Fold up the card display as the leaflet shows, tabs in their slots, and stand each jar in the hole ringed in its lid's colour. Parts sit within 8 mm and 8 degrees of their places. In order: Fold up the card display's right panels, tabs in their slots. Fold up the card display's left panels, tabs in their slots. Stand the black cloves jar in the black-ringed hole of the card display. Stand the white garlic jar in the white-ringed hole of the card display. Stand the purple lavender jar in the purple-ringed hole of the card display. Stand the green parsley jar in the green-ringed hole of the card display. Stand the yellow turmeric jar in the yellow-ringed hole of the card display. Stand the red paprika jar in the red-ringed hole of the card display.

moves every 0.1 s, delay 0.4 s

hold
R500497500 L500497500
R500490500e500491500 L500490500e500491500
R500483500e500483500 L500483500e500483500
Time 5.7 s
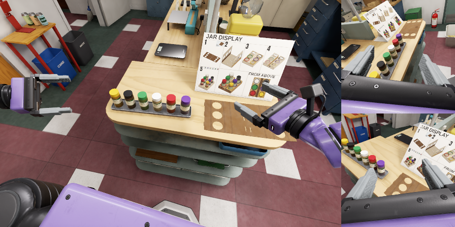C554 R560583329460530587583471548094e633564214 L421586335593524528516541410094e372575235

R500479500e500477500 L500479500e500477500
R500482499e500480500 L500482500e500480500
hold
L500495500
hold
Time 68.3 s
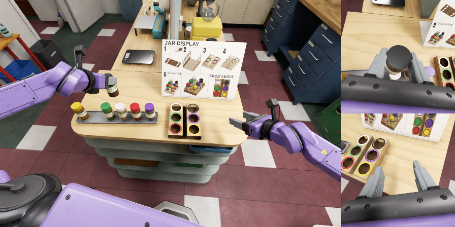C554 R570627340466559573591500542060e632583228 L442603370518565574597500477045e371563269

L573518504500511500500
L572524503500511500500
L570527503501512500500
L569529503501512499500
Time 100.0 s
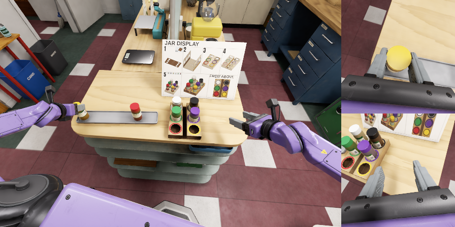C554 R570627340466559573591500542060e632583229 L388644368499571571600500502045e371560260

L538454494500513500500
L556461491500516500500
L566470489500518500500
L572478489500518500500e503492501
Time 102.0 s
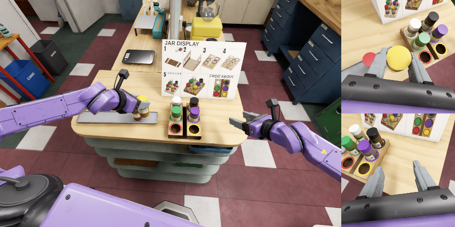C554 R570627340466559573591500542060e632583229 L476618352544571555578500437045e375574283

L571517487e565534541
L571517487e568530535
L569517487e568525529
L559517489e558519520
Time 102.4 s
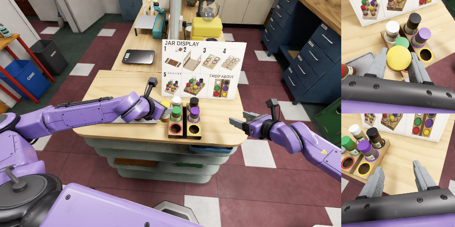C554 R570627340466559573591500542060e632583229 L499623349544571555578500437045e390590301

L544516492
L526511495
hold
L503502499
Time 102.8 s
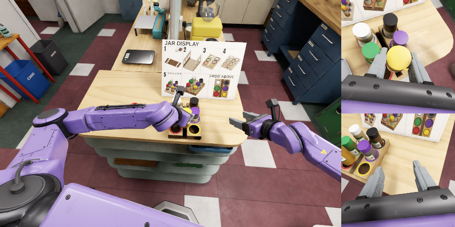C554 R570628340466559573591500542060e632583229 L521629345544571555578500438045e411600314

hold
hold
hold
L499506500
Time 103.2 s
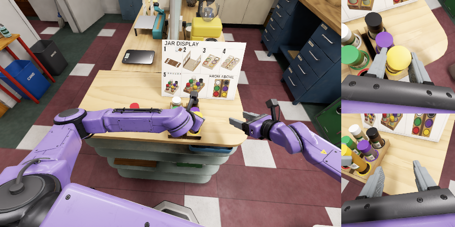C554 R570628340466559573591500542060e632583229 L530633343544571555578500437045e422603317

L499514500
L499525500
L499531500
L499529500
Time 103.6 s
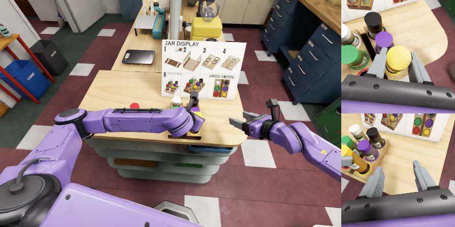C554 R570628340466559573591500542060e632583229 L530633343544571555578500437045e422604317

L499523499
L500513499
L500506499
hold
